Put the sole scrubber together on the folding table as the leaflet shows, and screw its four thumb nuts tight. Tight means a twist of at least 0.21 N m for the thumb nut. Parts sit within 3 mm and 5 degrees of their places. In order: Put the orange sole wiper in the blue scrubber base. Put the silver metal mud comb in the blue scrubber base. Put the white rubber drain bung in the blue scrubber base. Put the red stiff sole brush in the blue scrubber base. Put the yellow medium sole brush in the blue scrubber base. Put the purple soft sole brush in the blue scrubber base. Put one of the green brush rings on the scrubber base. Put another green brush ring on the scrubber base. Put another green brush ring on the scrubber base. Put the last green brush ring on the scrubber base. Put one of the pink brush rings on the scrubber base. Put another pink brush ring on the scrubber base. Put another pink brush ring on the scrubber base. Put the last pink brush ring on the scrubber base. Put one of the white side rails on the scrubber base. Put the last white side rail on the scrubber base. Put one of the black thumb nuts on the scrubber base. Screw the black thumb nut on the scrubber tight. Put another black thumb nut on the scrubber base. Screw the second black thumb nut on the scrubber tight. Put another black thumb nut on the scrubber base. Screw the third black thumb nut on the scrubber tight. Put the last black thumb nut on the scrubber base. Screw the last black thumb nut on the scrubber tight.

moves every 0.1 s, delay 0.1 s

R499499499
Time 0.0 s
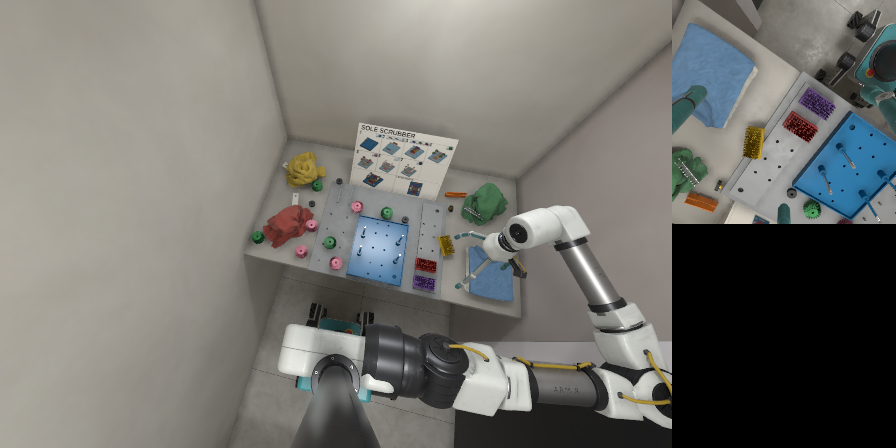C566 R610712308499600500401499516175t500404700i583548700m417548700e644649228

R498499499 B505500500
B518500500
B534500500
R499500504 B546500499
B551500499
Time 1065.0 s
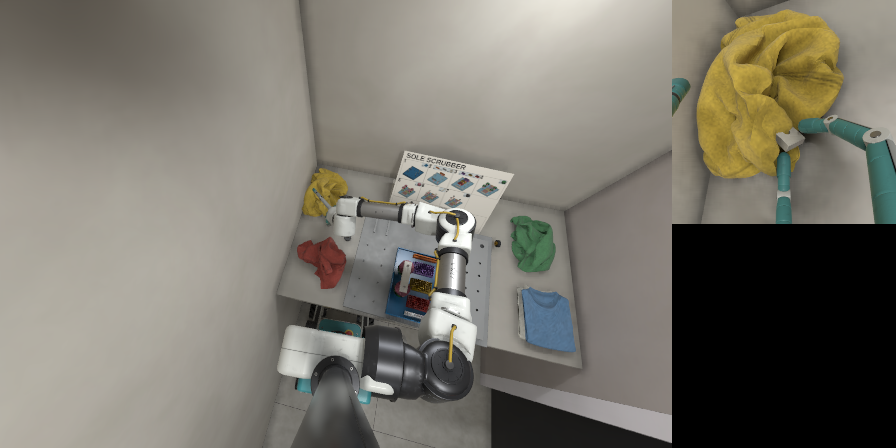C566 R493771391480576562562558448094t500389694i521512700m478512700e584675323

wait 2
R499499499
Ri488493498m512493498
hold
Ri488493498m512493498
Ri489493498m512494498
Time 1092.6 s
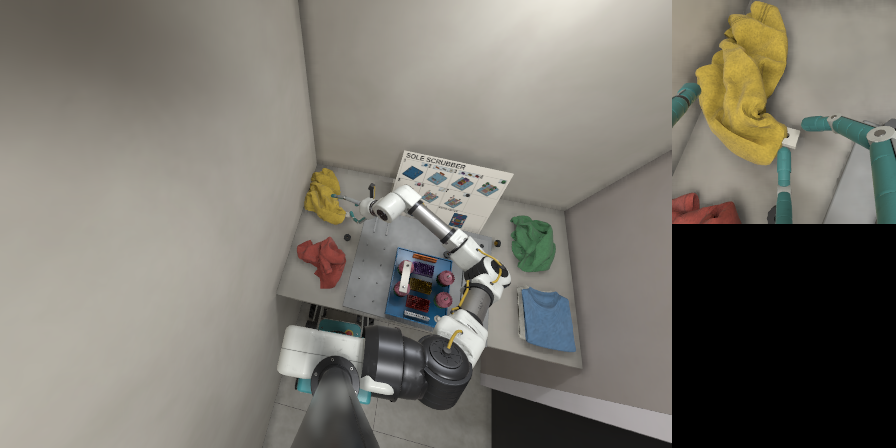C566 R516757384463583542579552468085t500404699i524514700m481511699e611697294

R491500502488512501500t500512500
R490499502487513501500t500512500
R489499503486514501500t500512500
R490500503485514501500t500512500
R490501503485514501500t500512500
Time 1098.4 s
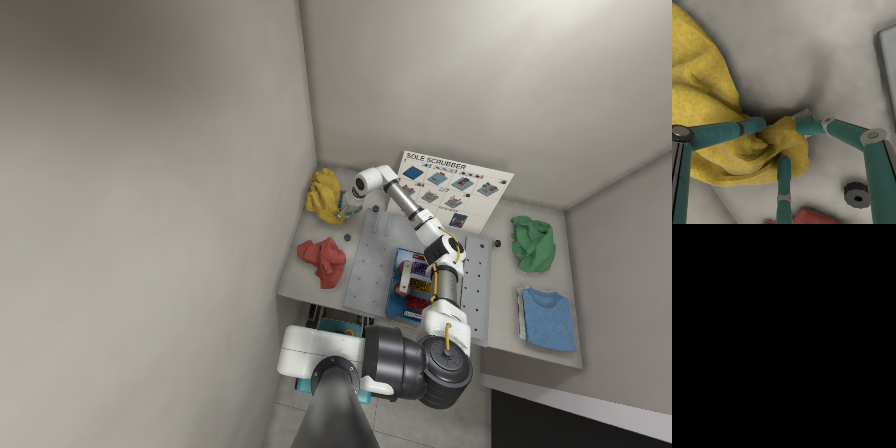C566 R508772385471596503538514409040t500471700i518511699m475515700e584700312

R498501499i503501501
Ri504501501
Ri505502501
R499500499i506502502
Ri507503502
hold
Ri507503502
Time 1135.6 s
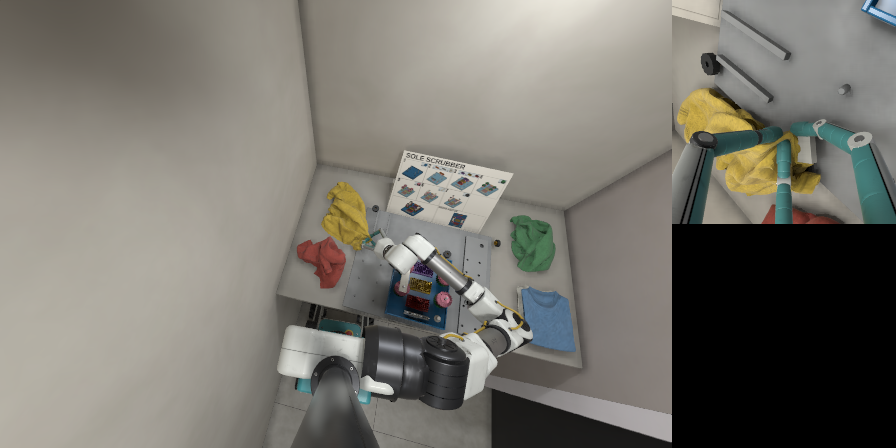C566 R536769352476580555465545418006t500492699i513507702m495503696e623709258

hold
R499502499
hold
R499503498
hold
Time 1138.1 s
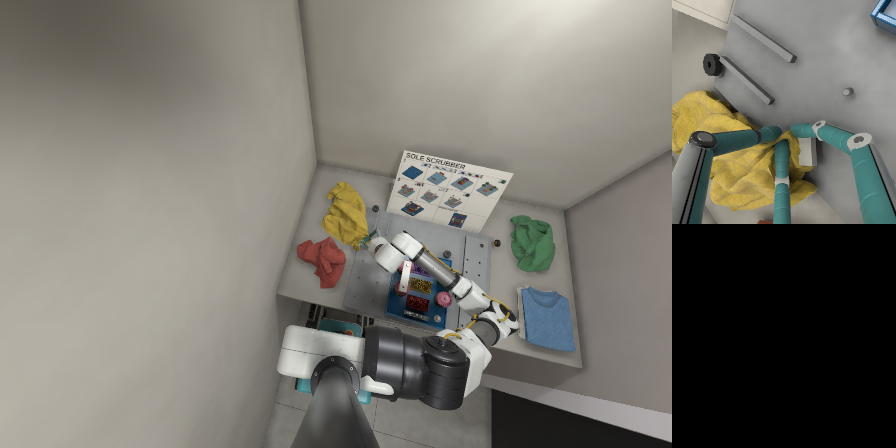C566 R536770353489583555473550418006t500491700i511507702m495500696e618713264

hold
hold
hold
hold
hold
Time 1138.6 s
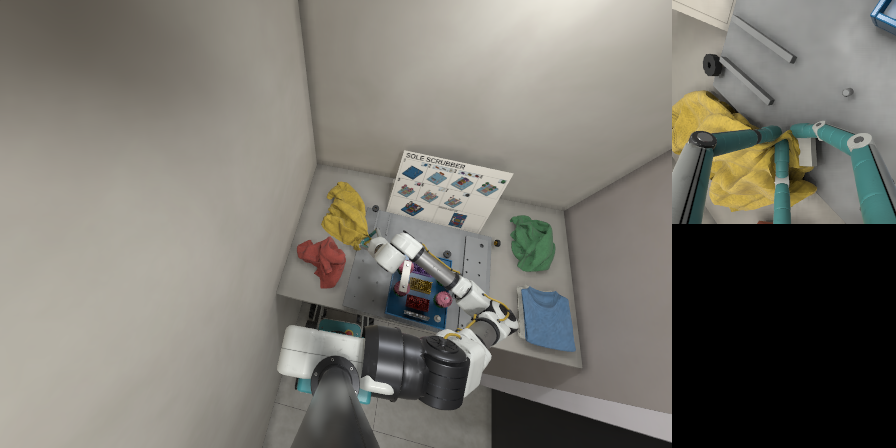C566 R536770353490583555473550418006t500491700i511508702m495500696e618713264

hold
hold
hold
hold
hold
hold
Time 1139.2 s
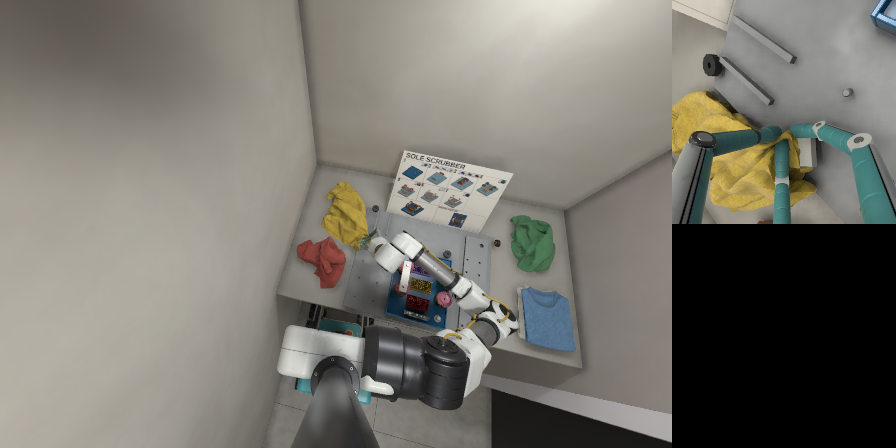C566 R536770353490583555473550418006t500491700i511508702m495500696e618713264

hold
hold
hold
hold
hold
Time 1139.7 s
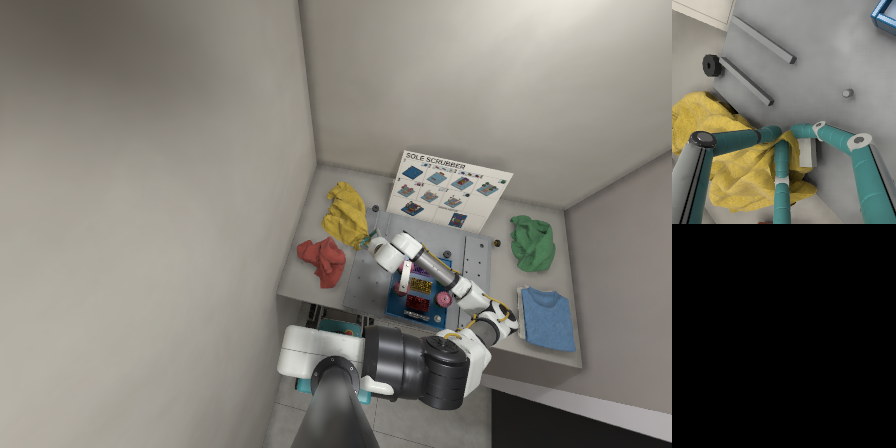C566 R537771353490583555473550418006t500491700i511508702m495500696e617713264

hold
R498502497
R498501496
R498500497
R498499497
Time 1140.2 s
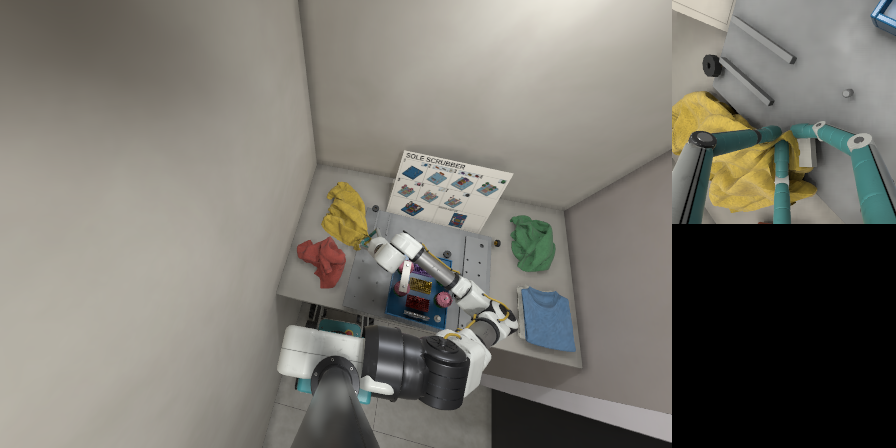C566 R537770353490583554473550418006t500491700i511508702m495500696e617713264

hold
R497500497
R497500497
hold
hold
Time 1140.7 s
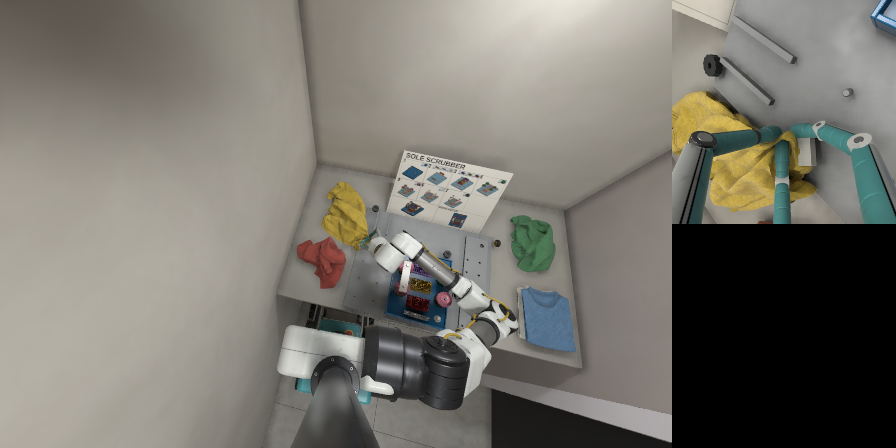C566 R536770353490583554473550418006t500491700i511507702m495501696e617713264

hold
Rt500492500i505504502m490508504
Ri508506502
Ri511508501
Ri504503499
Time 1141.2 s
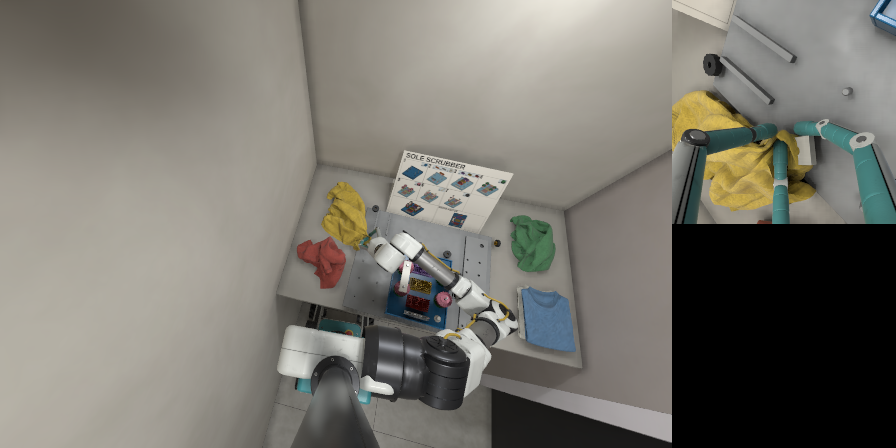C566 R536770352490583554473550418018t500484700i517511704m491501697e617713264

Ri500499497
Ri496496496
Ri496496497
Ri499499499m495508502
Ri500500501
Ri500501502
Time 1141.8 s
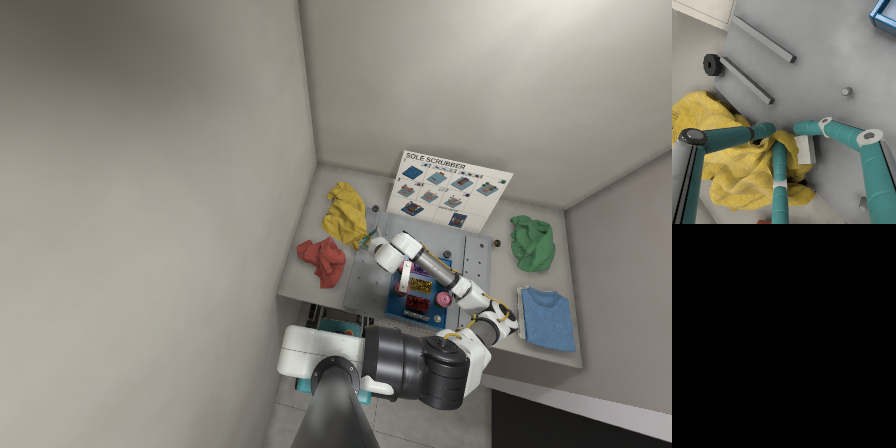C566 R536770352490583554473550418018t500483700i516509700m489501697e617713264

Ri500501501
hold
Ri500500499
hold
hold
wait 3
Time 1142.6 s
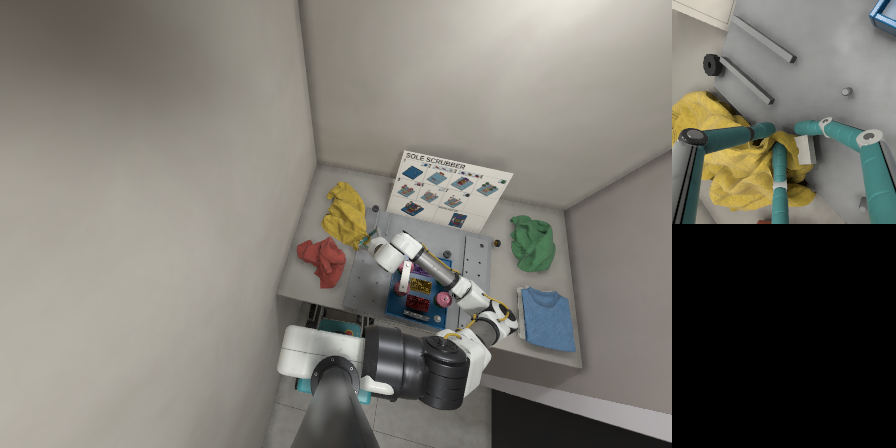C566 R536770352490583554473550418019t500483700i517510700m489501697e617713264

hold
hold
hold
hold
hold
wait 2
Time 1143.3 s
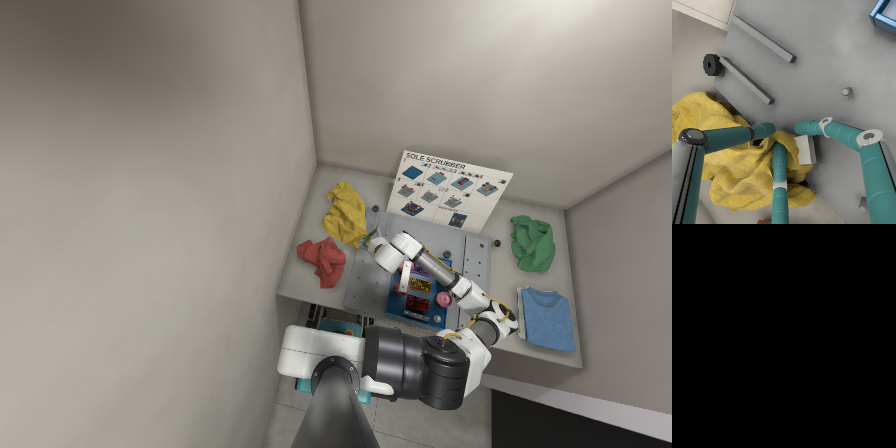C566 R536770352490583554473550418019t500483700i517510700m488501697e617713264

hold
hold
hold
hold
hold
Ri500500499
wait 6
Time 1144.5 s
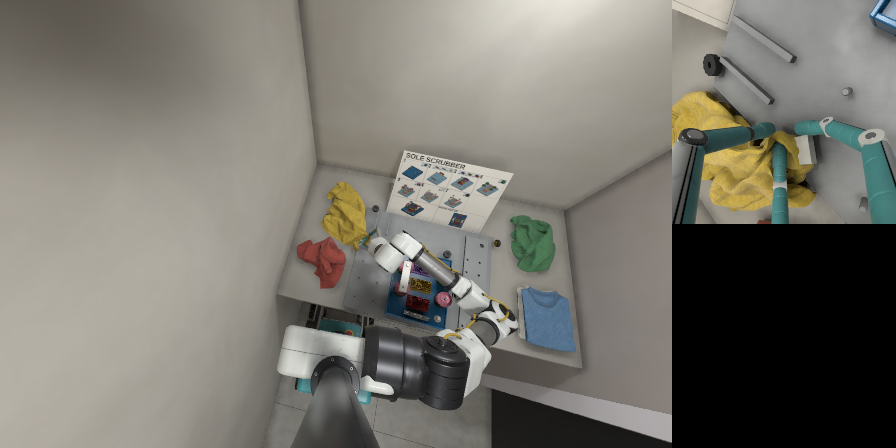C566 R536770352490583554473550418020t500483700i517510699m488501697e617713264

hold
R498497498t500498500m495509503
R498494498t500493500i504502500m489513503e504494502
R499489498m487515503
R499485498499501500500i504503500m488515503
R499484499497506501500i502501500m491512502
R497484500494511502500m495507501
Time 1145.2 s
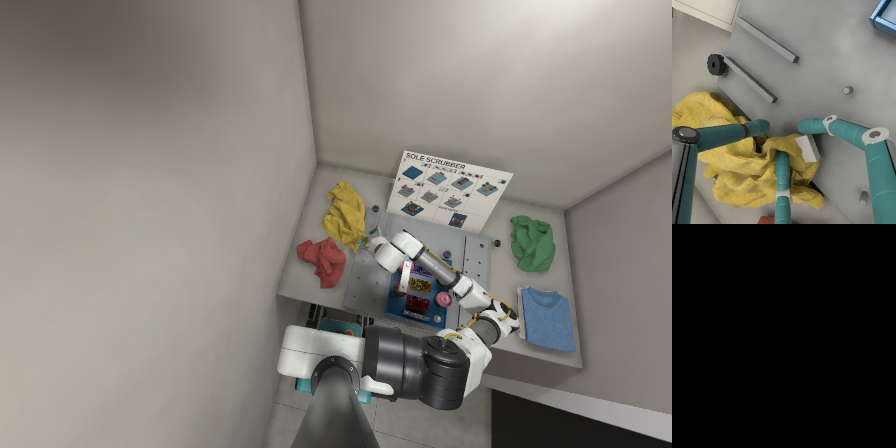C566 R536767352490584554473550418039t500476700i521512700m476516700e618712266

R496487500492515503500m501498500
R496490500491518503500i499500500m505494499
R496492501491519503500
R496494500490519503500m504496499
R496494501490519504500
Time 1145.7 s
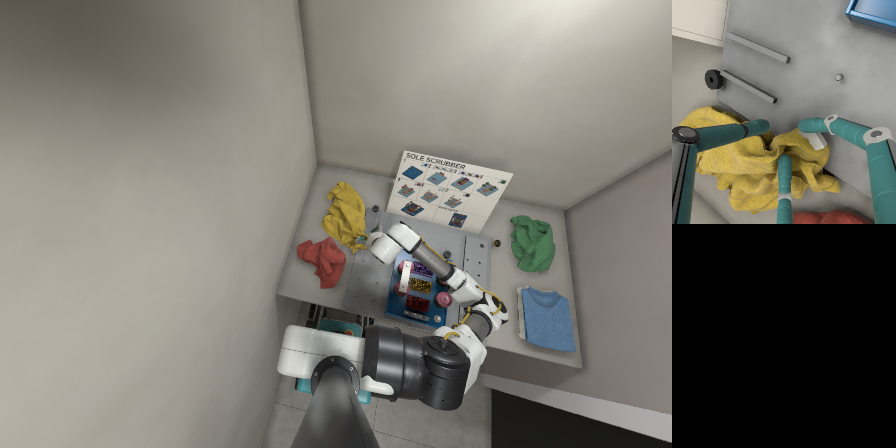C566 R536763351497589546453539421037t500476700i521512700m478514700e610716273

R496494501490519504500
R496495501490519504500e485501520
R495495501490519504500e489494523
R496495501490519503500e493488525
R496494501490519504500e495486525
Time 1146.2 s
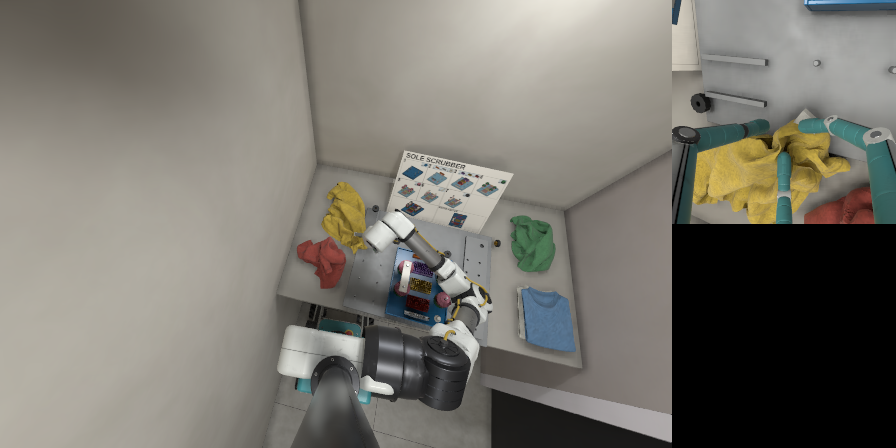C566 R535762351502594534433526430036t500476700i521512700m479513700e605717280

R497494501490519504500e496485523
R497494501490519504500e497485522
R497495501490519504500e498485520
R497495501490519504500e498485519
R498495501490519504500e499484517
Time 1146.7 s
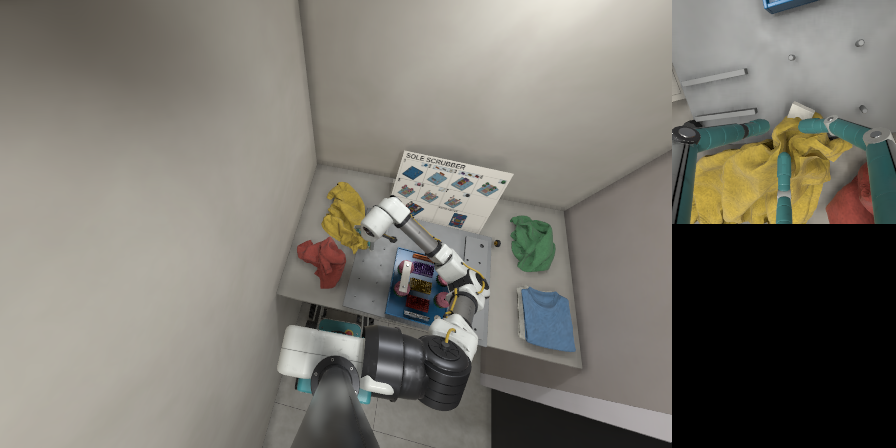C566 R534760350504598520416514448036t500476700i521512700m479513700e603712289

R498495501490518504500e500484516
R498495501491517504500e502483514
R498495501492516503500e503484513
R498496502493514503500e503485510
R499497501494511502500
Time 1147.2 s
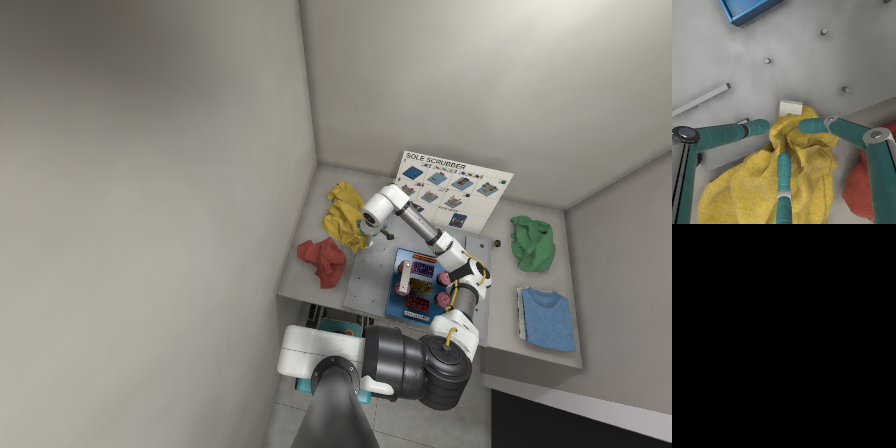C566 R533759349501600505404503472036t500476700i521512700m479513700e602704297

R499497500496508502500e503490505
R499497499497506501500
R499498499498504501500e504492503
hold
hold
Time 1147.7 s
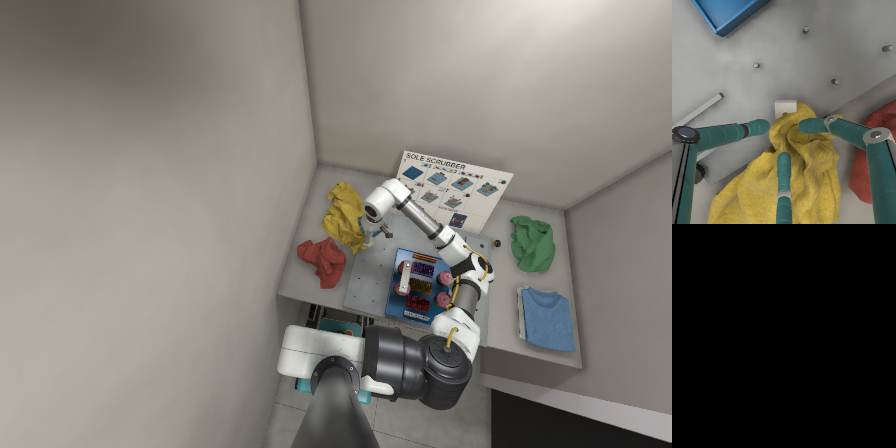C566 R533758349499600500402499481036t500476700i521512700m479512700e603702299

hold
hold
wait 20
R499501500499500499500
R498503500498499498500e498494506
R497506500496498496500
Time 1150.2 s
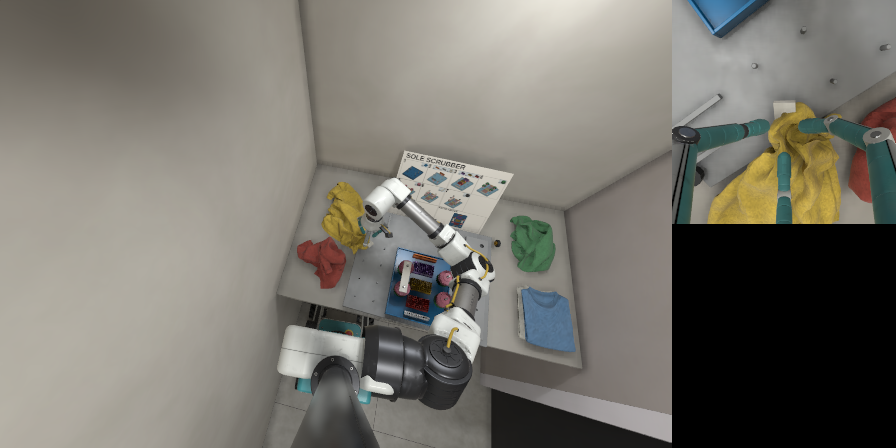C566 R533758349499600499402499482036t500476700i521512700m479512700e603701299

R496509500495497495500e493489514
R496511499494497494500
R497512500494497494500e490490515
R497512499495497495500
R498511500e496491509
